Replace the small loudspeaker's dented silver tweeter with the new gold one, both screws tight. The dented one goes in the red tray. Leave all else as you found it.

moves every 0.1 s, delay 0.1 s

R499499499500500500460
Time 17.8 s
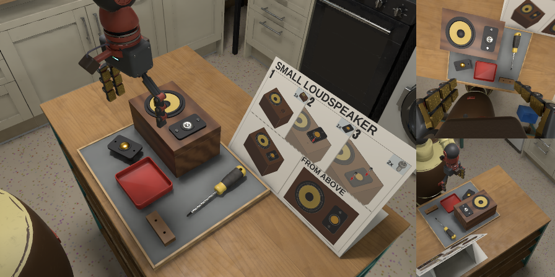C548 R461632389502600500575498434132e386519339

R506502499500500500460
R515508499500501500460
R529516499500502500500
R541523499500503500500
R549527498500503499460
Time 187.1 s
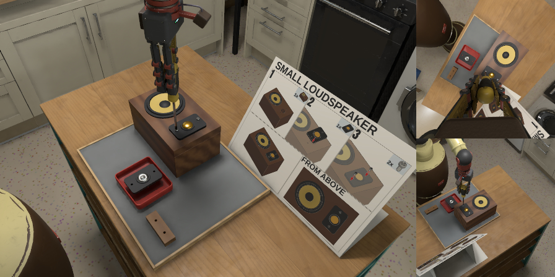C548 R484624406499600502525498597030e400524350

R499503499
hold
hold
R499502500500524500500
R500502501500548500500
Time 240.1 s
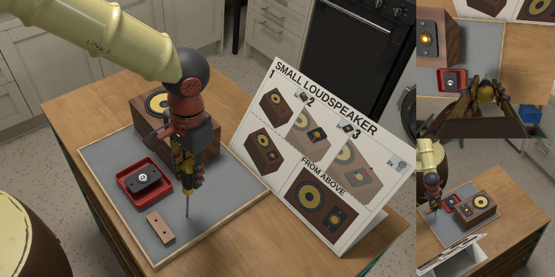C548 R491657365502600499566498425031e412530341

R525522525
R521526522
R518528519
R516531517
R516533515
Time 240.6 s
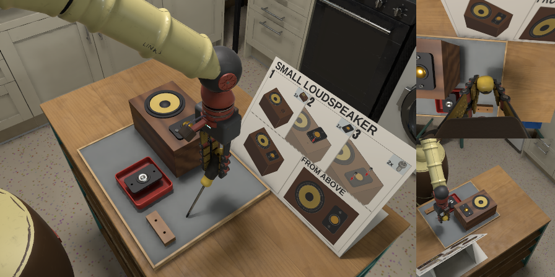C548 R505667378501600498566498425031e426538349

R517531515
R514531513
R510531511
R508529509
R506525507
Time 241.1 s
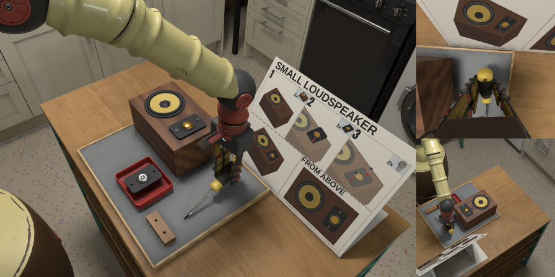C548 R512684385501600498566498425031e439550356

R505520505
R503511503
hold
hold
R499499500501501499516
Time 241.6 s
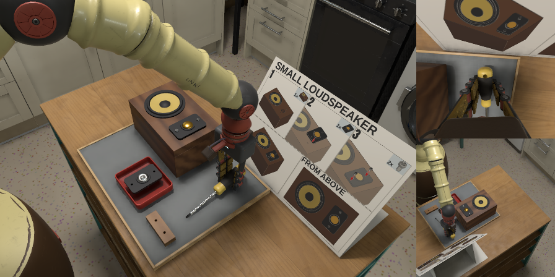C548 R514691386501600499566498425030e444556358

hold
hold
hold
hold
R498499500500500499500
hold
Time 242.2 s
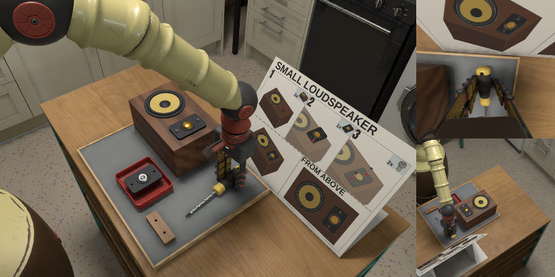C548 R515691386502600499565498424046e444556358

hold
hold
hold
R498490500
R499480500
R500465500
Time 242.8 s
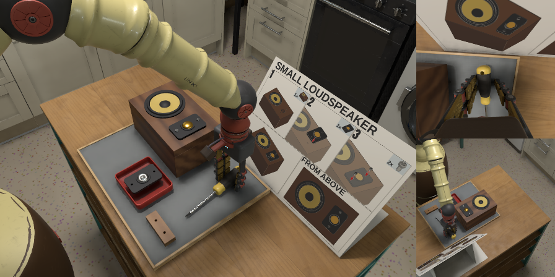C548 R514689387502600499565498424047e443555358

R500456500500500500540
R500445500500500500540
R497441499500500500540
R490441496500500500540
R481446491500500501540
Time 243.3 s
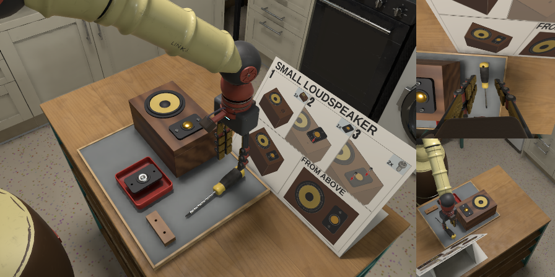C548 R514665386503600500565498424049e435544355

R472452488500500501540
R466458486499500501540
R469467488
R477475492
R488487496500500501500
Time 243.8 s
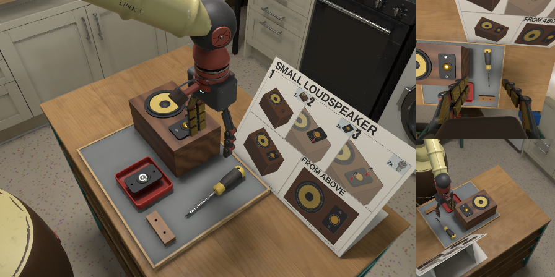C548 R500644380503600499565498424091e417531347

R496495498
R499499499
hold
hold
hold
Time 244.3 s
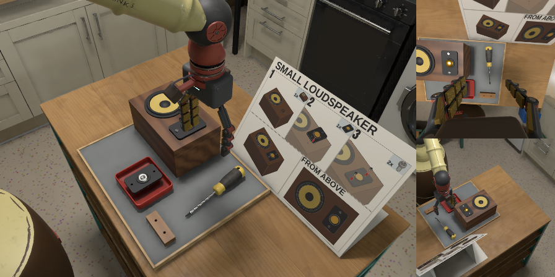C548 R499642380502600499565498424100e414530346

hold
hold
hold
hold
hold
